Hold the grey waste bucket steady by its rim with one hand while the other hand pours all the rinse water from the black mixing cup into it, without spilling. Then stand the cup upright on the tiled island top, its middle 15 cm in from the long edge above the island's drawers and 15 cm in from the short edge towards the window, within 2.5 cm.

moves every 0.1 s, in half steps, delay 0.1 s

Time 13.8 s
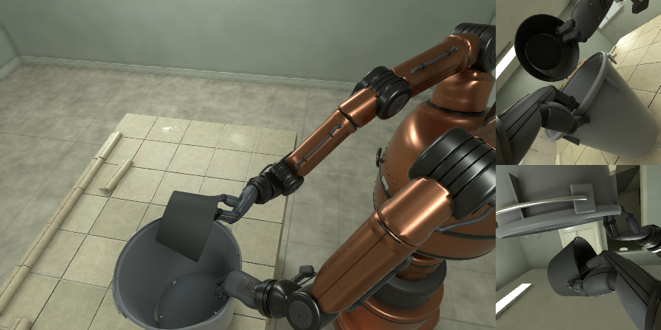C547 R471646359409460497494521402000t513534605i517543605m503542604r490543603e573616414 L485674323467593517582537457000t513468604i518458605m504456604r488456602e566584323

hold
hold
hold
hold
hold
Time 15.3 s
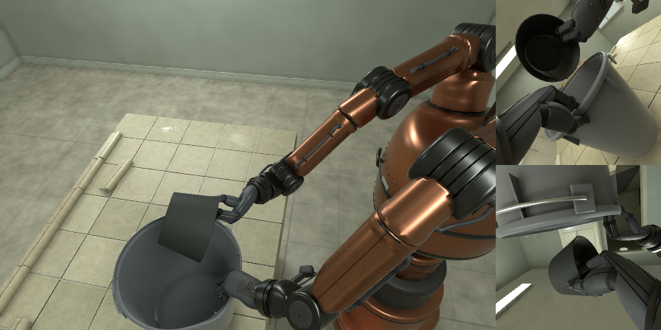C547 R471646359408460497494521402000t513533605i517543605m503542604r490543603e573616414 L485674323467593517582537457000t513468604i518458605m504456604r488456602e566584323

hold
hold
hold
R501496502498504494500 Lr502510494
R502494503495508486500
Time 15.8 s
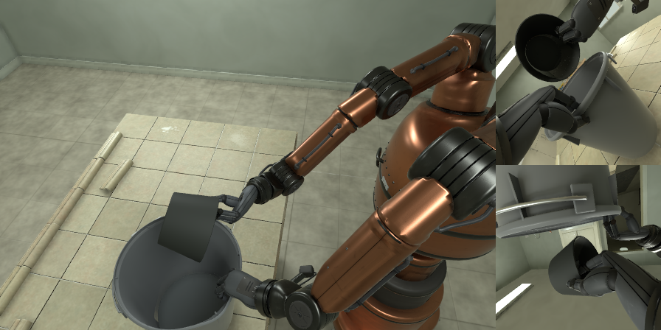C547 R471646359408460497494520402000t513533605i517543605m503542604r490543603e573616414 L485674323467593517582537457000t513468604i518458605m504456604r489456602e566584323

R506492505493512478500t501530483m502489493
R508490507491516472500 Lr501509495
R507488512488520471500
R509490518488522471500
R511494524487522472500
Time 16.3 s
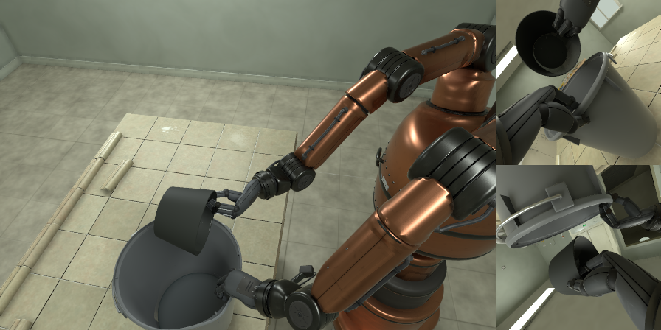C547 R472645362402483514484515402000t513534605i517543605m502542604r490543603e575603412 L485674323467593517582537457000t513468604i518458605m504456605r489456602e566584323

R512496529487522472500 Lt503473486r503510494
R514498535485524474500
R515502544484526475500
R518510551485526476500 Lr500507496
R520516557483524478500 Lr499506496
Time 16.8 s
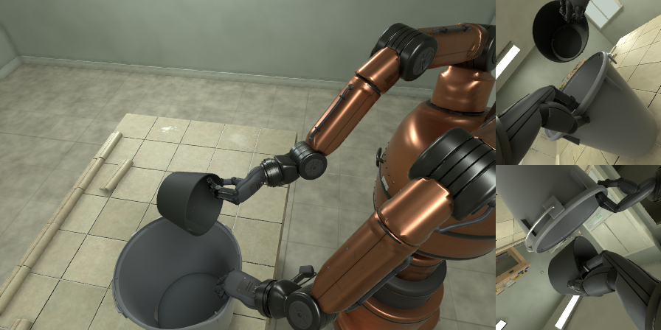C547 R476646372407511536465508407000t513534605i517543605m502542604r490543603e577590413 L485674323467593517583537457000t513468604i518458605m504456605r492456601e566584323

R521520562482526479500
R522522566482528479500
R521524569480526480500
R518524571481526482500
R518524571480528483500
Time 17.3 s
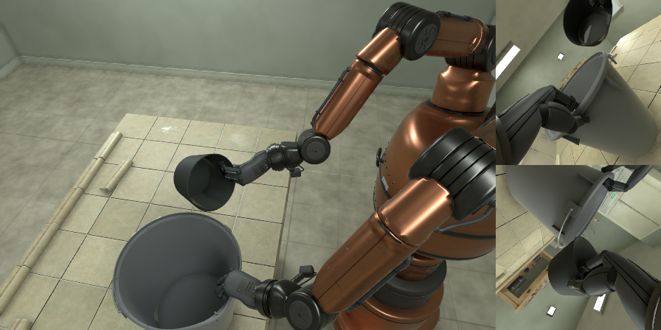C547 R482653391423537552444502417000t513534605i517543605m502542604r490543603e578582418 L485674323467593517583537458000t513468604i518457605m504456605r490455601e566584323

R519524568478528484500
R520526567479528486500
R520528567479528486500
R520528567478526487500e485490544
R520530567476526488500
